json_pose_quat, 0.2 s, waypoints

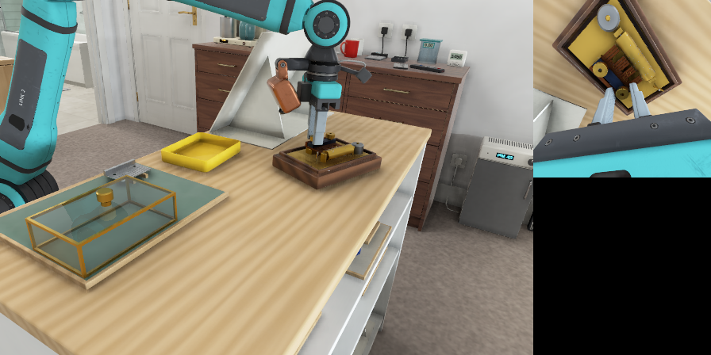R 806 201 72, 0 0 -100, 61 -79 0, 27. Camera 1044 -549 334, -38 82 -42, 90 44 5
{"arm": {"position": [0.806, 0.201, 0.072], "rotation": [0.002, 0.946, 0.325, -0.001], "gripper": 0.027}}

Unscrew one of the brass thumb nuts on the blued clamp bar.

{"arm": {"position": [0.807, 0.201, 0.072], "rotation": [0.002, 0.947, 0.322, -0.001]}}
